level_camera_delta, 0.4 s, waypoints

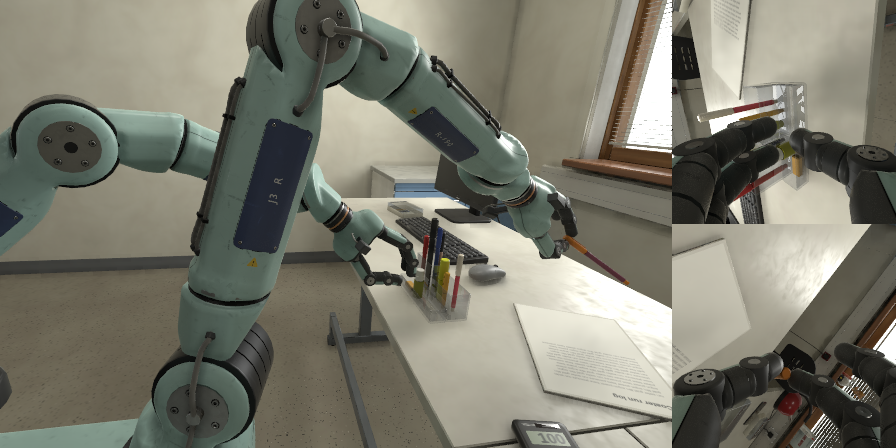R 460 222 656, 75 56 35, 26 -74 62, 27, tips 0 -12 176, 15 59 181, -15 15 177. L 150 322 685, 73 67 14, -65 75 -12, 10, tips 0 17 177, 15 -16 178, -15 -16 178. Camera 426, 1 30 95, 100 -3 0

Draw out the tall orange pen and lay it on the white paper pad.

R508538463476479484485t500504498i500500500m500495498 L463480493500500500501t500500500i500499500m500499500
